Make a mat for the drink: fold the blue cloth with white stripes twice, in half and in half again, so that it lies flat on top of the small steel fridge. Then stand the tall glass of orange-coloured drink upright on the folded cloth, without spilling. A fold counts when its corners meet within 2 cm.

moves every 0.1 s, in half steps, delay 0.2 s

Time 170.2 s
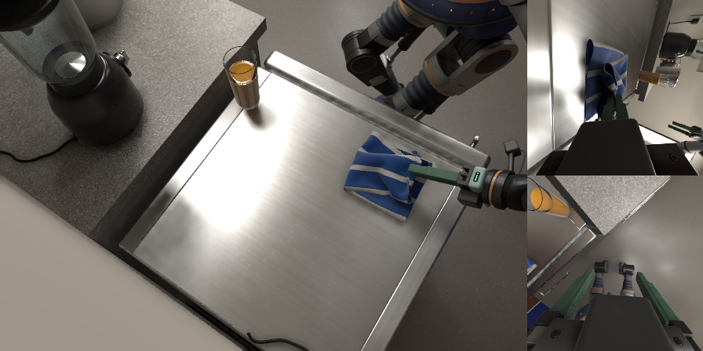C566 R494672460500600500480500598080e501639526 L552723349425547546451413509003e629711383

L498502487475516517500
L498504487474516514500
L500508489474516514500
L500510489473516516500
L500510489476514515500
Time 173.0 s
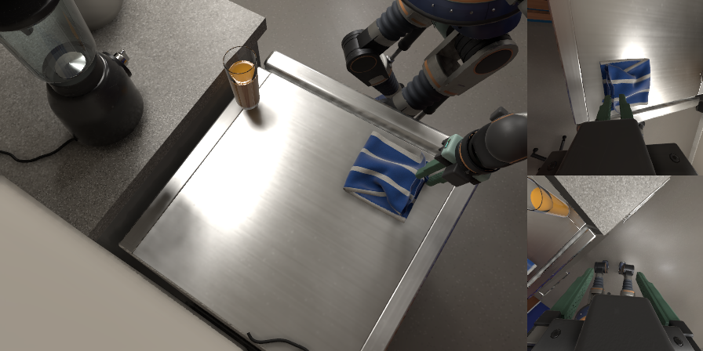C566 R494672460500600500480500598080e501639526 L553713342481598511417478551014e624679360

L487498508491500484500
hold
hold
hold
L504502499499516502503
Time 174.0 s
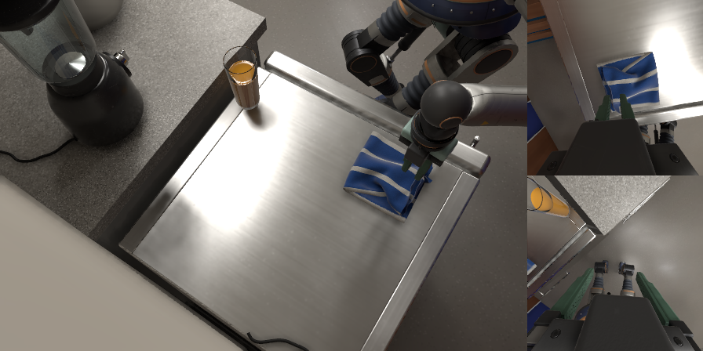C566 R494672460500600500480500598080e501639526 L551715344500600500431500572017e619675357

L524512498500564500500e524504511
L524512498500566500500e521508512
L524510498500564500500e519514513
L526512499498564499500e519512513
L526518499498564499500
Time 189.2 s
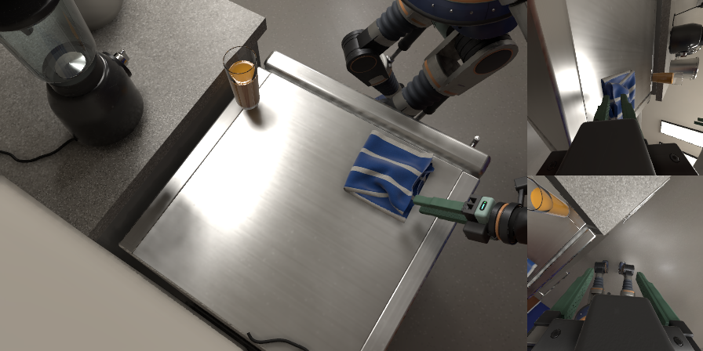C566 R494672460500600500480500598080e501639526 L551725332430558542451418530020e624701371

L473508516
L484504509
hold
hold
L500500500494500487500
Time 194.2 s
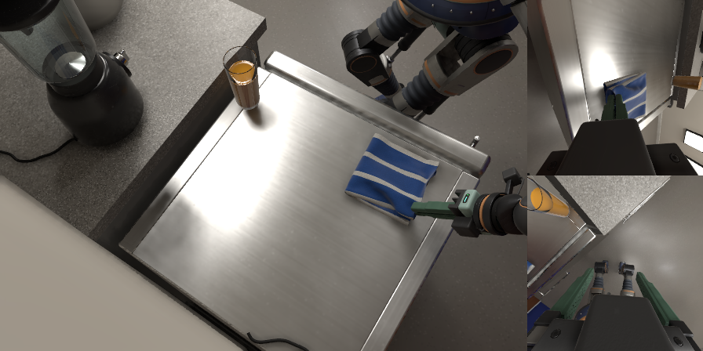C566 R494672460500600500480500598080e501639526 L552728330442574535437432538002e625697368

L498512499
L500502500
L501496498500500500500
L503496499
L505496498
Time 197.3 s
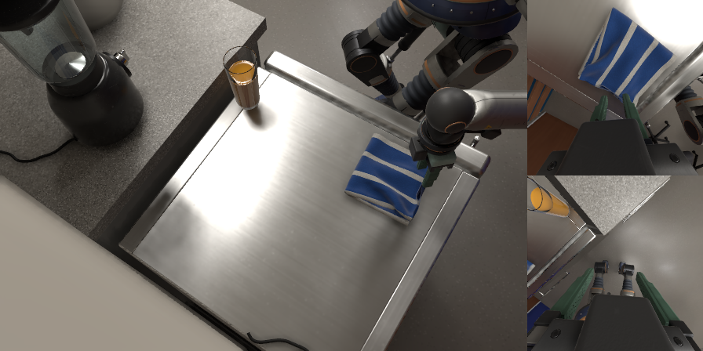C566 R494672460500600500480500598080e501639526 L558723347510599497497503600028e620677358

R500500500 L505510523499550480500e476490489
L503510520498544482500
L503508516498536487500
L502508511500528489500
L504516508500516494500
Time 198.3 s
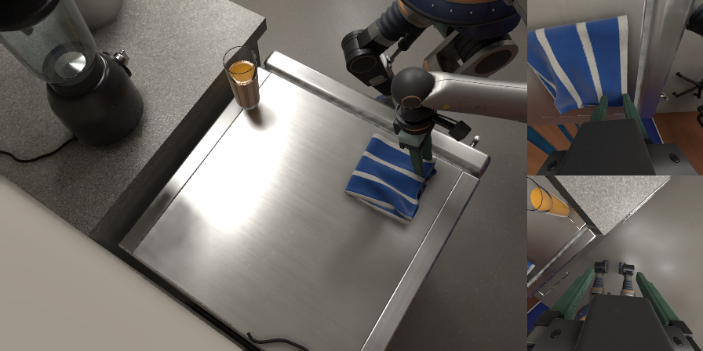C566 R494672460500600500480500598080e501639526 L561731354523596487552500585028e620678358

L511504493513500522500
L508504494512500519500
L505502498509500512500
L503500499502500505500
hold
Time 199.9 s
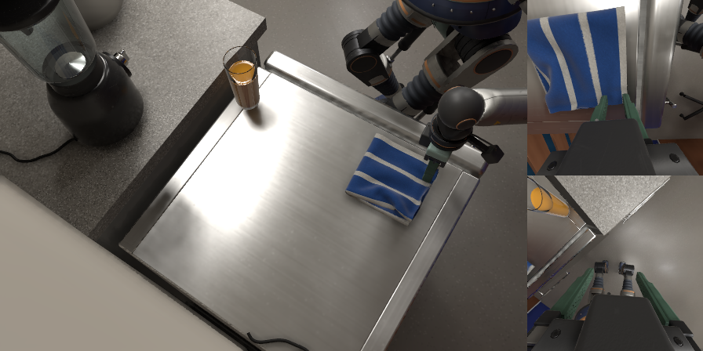C566 R494672460500600499480500598080e501639526 L564733352503600498552501585027e631688367

hold
hold
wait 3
L500494500
L500486500501500498500
L492476497498500495500
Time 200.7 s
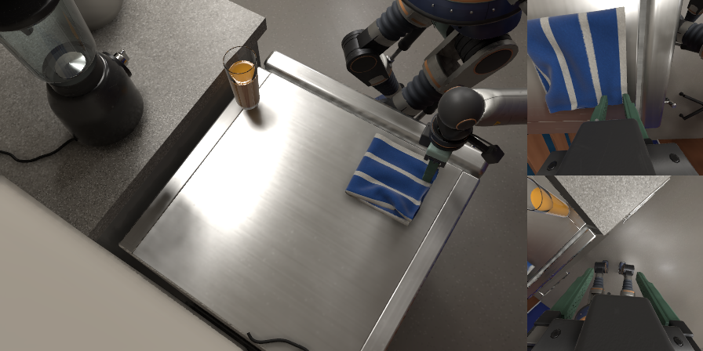C566 R494672460500600500480500598080e501639526 L564733352503600498552500585028e630688367

L484470492493498489493
L472472484491498484500
L464478475490500481489
L463486472490500481500
L465496473489500483500
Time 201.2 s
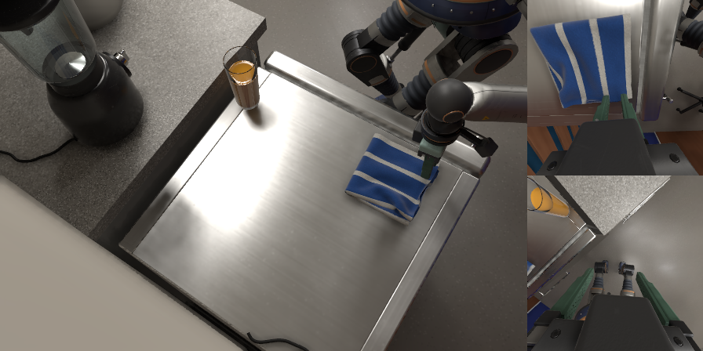C566 R494672460500600500480500598080e501639526 L560727350512599493551500586016e620680359

L476504479493500491500
L486506485495500496500
L494504492
L497502497500500500500
hold
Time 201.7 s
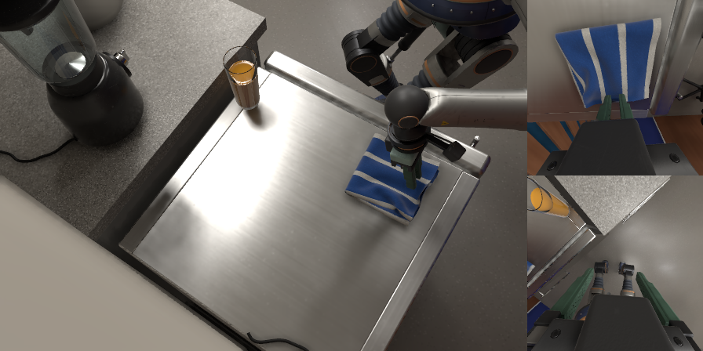C566 R494672460500600500480500598080e501639526 L553726344523596486551500586014e611671354

hold
L501510503500502500500
L503518503501502503500
L506520500
L507518498503500503500
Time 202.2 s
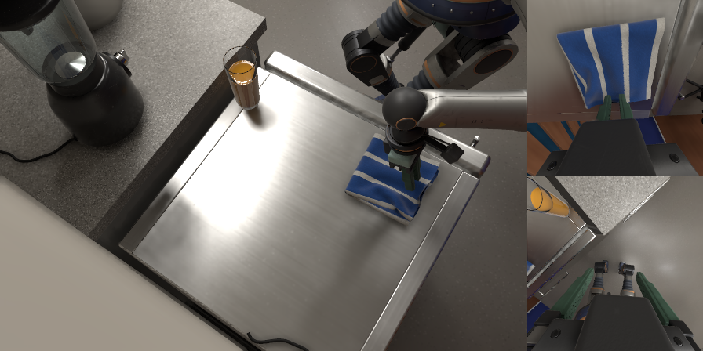C566 R494672460500600500480500598080e501639526 L553728344523596487552500585014e611671354

L508514494506500508500
L512510491508500513500
L514506490510500519500
L514504490510500519500
L510502491510500519500
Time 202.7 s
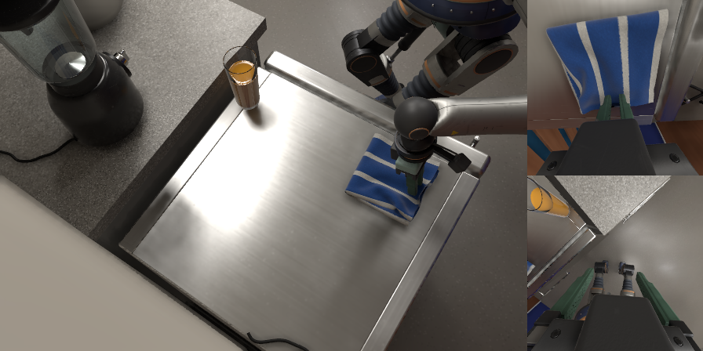C566 R494672460500600500480500598080e501639526 L555732343514599492552500585014e619679358

L507502492509500516500
L506506496506500508500
L502508501
L499506502
L500502500
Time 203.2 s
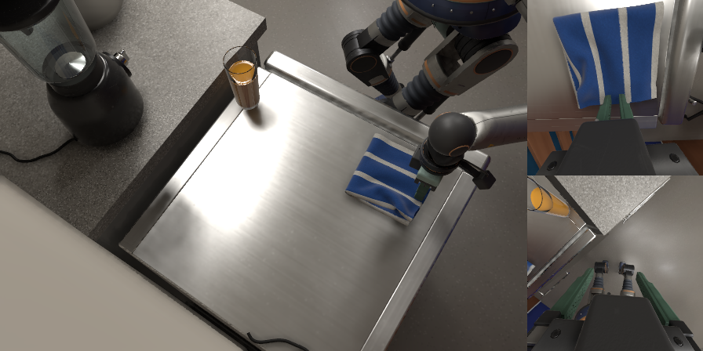C566 R494672460500600500480500598080e501639526 L558733341501600499552500585014e624684362

L500494500
L500486500502498501503
L497480501501490503503e501494498
L496478501502478505503
L491478501503466510500
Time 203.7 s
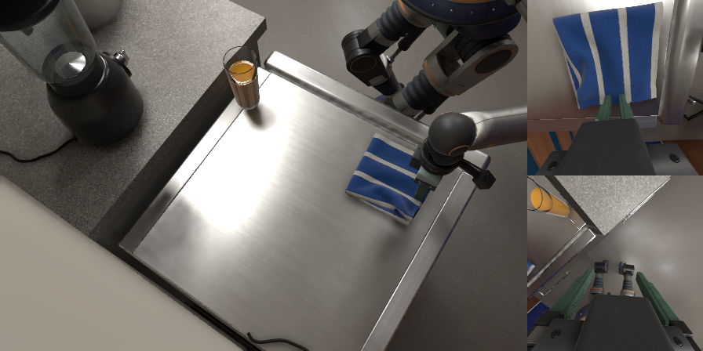C566 R494672460500600500480500598080e501639526 L558731341501600500551500586017e624684362

L489480500502456511500
L487488500500450511500
L485496499500448513504
L483500500499446515500
L484500498499446515500
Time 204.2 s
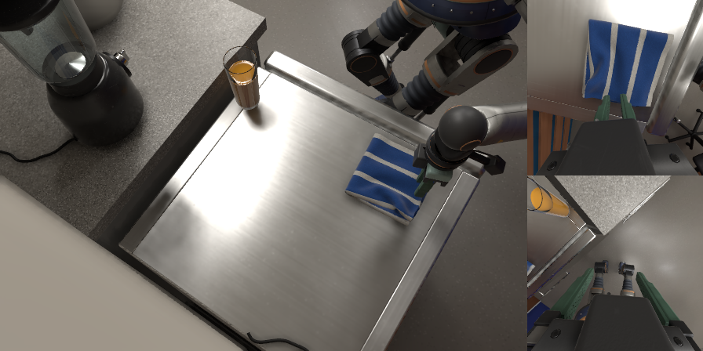C566 R494672460500600500480500598080e501639526 L555726341492600499516502599022e625687363

L485498499499446515500e507514511
L485498499497448514503
L488500498498452512500
L488500498500456511500
L490498499499466508500
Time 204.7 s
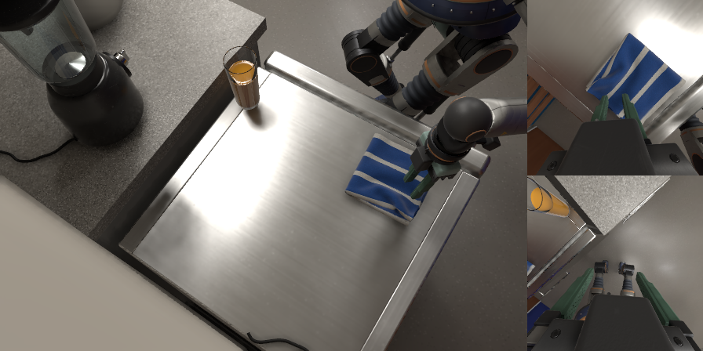C566 R494672460500600500480500598080e501639526 L551726341481598491467502594026e626692366

L494500500500474506500
L497500501501486504500
L498500499499496502500
hold
L500500500
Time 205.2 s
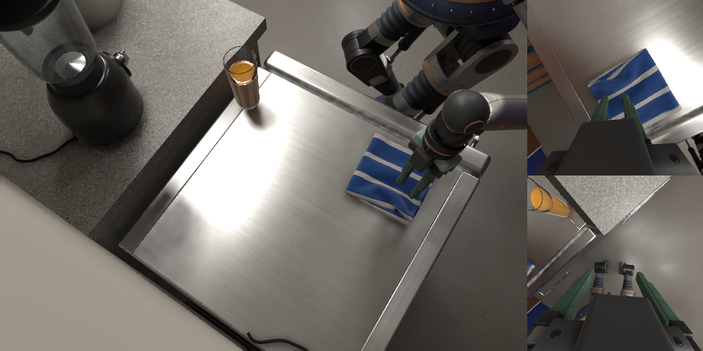C566 R494672460500600500480500598080e501639526 L549726341478597486445500583026e626694367

L500502500
L501510498
L499520496501500498500
L498524495
L492520493
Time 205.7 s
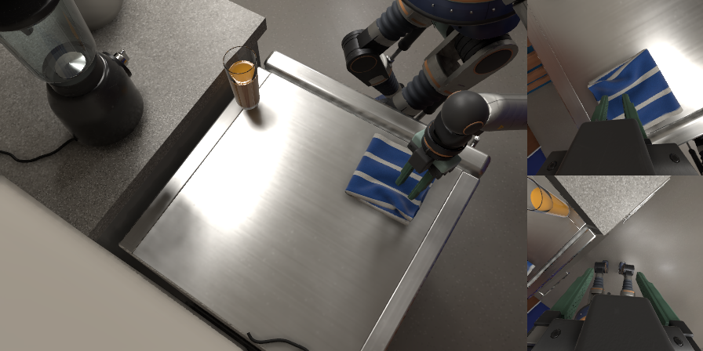C566 R494672460500600500480500598080e501639526 L549728340479597486445500583026e626694367

L487512489503498497500
L481506487506500489500
L479502486510500483500
L481500489514500479500
L483498490514500479500
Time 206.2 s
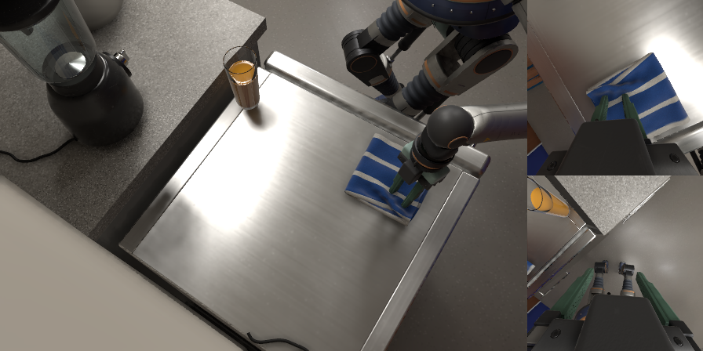C566 R494672460500600500480500598080e501639526 L545731337486599490445500583026e620689362

L487500489512500483500
L492504493508500490500
L499508497
L500506500
hold
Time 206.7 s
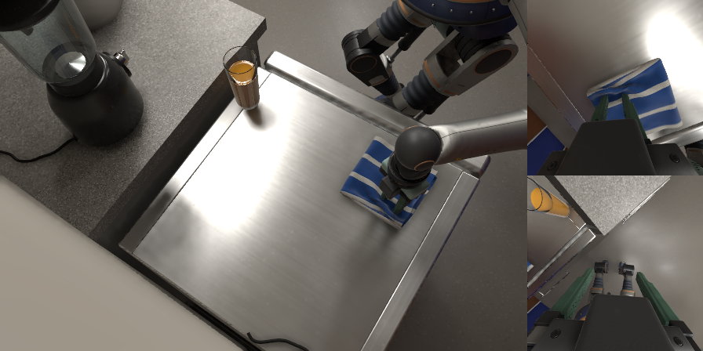C566 R494672460500600500480500598080e501639526 L542732335499600499445500583026e611679355

L500490500
L499478502499500502508
L501466504495504507500
L502460511491510514515e523522512
L503458520488514521500
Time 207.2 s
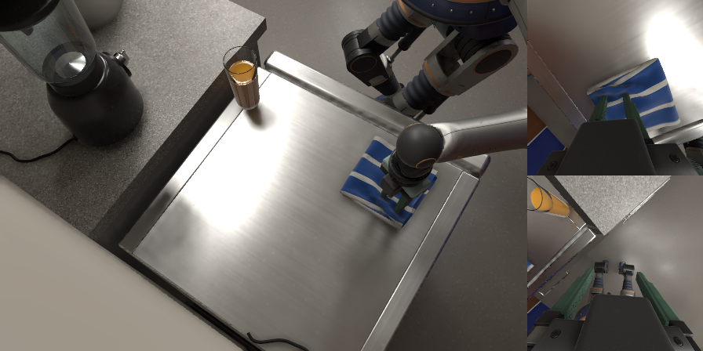C566 R494672460500600500480500598080e501639526 L542728336496600498445500584034e612680356

L504458529487514525511
L506460536485514529500
L506464538485514529507
L506470532488512523500
L504476525490508517500
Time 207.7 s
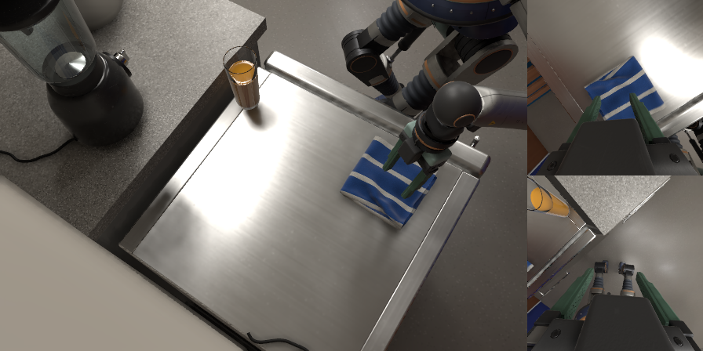C566 R494672460500600500480500598080e501639526 L543717344472595487457500590060e622693365

L501486515494504511500
hold
hold
hold
hold
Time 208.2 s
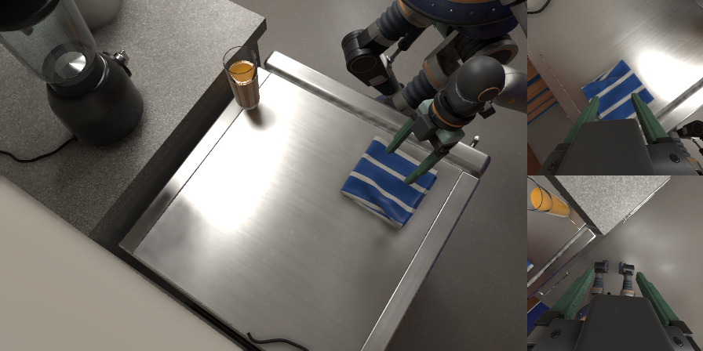C566 R494672460500600500480500598080e501639526 L544714347463591483461501592060e625697369

hold
L500502500
R500502500e497496503 Le504494506
Re496492505 L500502500e507488509
Re494488504 Le509482512
Re494488506 L500502500500502500500e510480514
Re494484506 Le512476515
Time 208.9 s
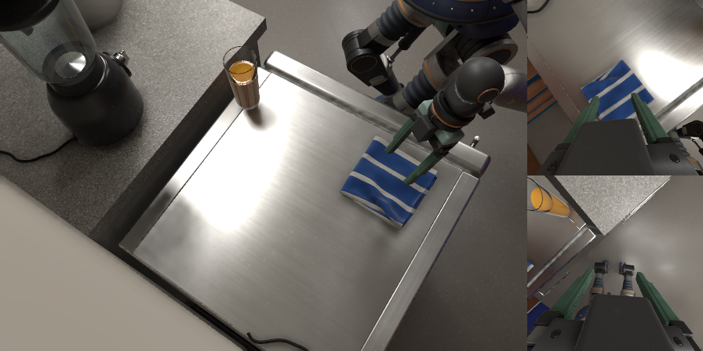C566 R494672460500600499480500598080e500637527 L544714347463591484460500592060e626695370

Re494484506 Le512474515
Re494482506 Le511472517
Re494482506 Le511470517
Re494482506 Le509470516
Re495482507 Le508472513
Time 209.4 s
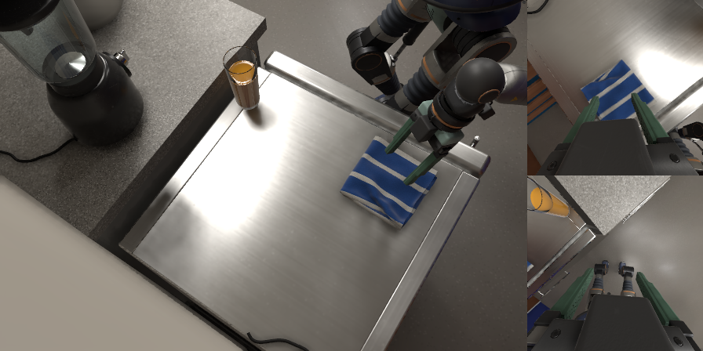C566 R494673460500600500480500598080e499633529 L544714347463591484461500592060e629688374

Re496482505 L500500500e508472513
Re497484503 Le507474511
Re497486503 Le503478510
R500498500e499490504 Le502484507
Re499494504 L500498500
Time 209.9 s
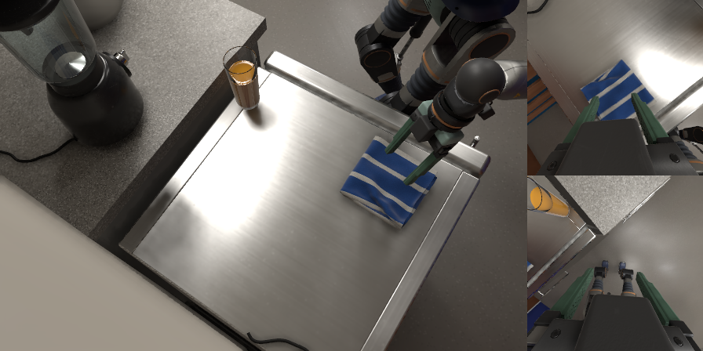C566 R494673460500600500480500598080e498628530 L544714347463591484461500592060e631681377

L500498500
hold
hold
hold
hold
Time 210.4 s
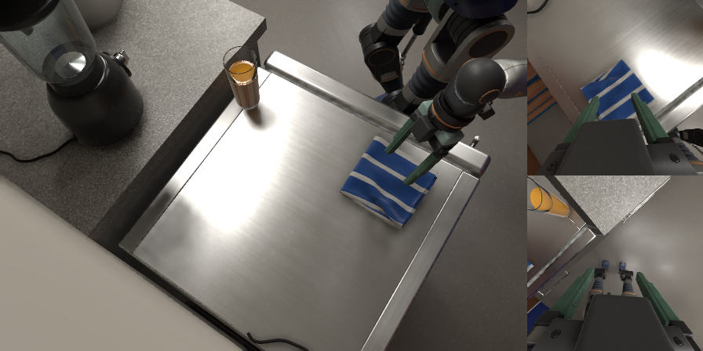C566 R494673460500600500480500598080e497628530 L544714347463591484461500592060e631679378

L497502503
L488506509
L479512516e487514502
L470518523499500502500e479522505
L461522533501500504500e475526506
L452522540500502506500e471526504
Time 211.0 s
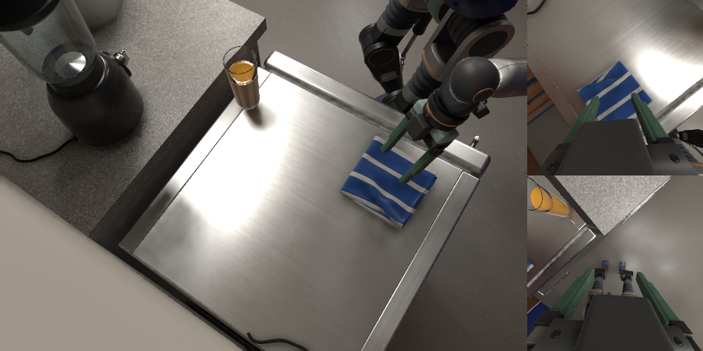C566 R494672460500600499480500598080e497627530 L541716350462591484461500592060e628682378

L441520551498502506500e462530506
L432518561497504508500e456532505
L425512567496506511500e451530506
L421504572495508513500
L419494577495508515500
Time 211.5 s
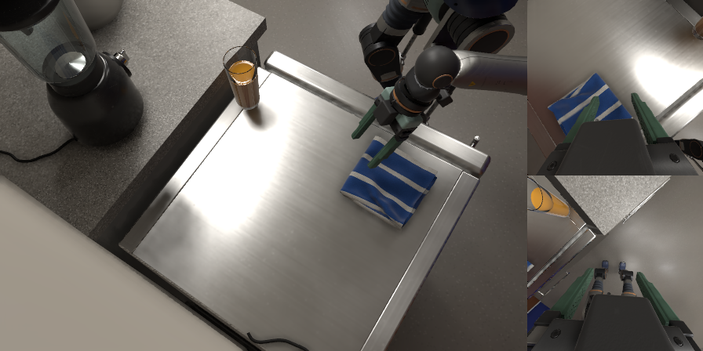C566 R494672460500600500480500598080e497627530 L525721363457589483463500593060e617690379

L420486582494508517500
L424478581495510520500e447520506
L429472581494512521500e450512503
L438468578494512521500e452510504
L445466576495510520500e454508505
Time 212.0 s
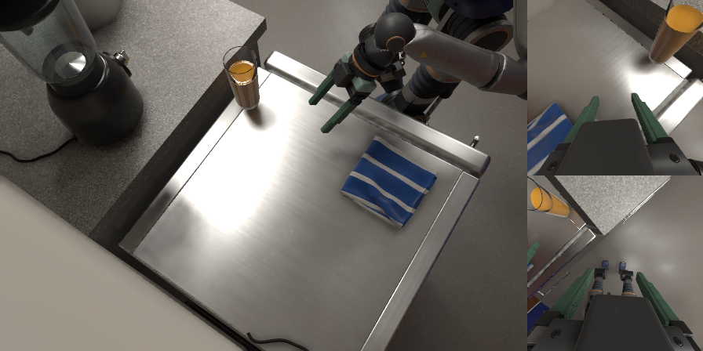C566 R494672460500600500480500598080e497627530 L504718384443580483471500596060e602696381

L455466567496510518500e459504502
L465470556497508516500e467502503
L474478542498506512500e476502502
L483484530499506508500e483500500
L492490516e492500499
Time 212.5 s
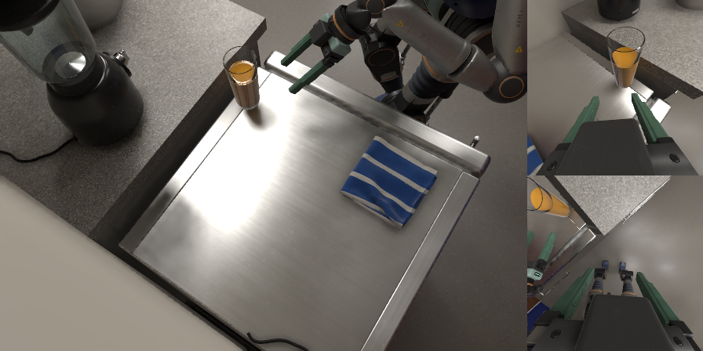C566 R494672460500600500480500598080e497627530 L491710402429569485479500598060e592697382

L498496506
hold
hold
L485506499499500502520
L469512497
